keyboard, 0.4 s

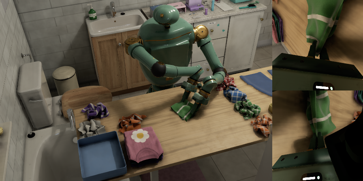R 228 1213 1416, -44 79 -43, -69 -60 -40, 4. L 273 1215 1302, -49 80 -35, 69 60 40, 13. Base. Camera 1243, -4 62 79, 100 7 0

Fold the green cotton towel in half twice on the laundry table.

R> d1 f2 w1 L> d2 f1 w1 x3
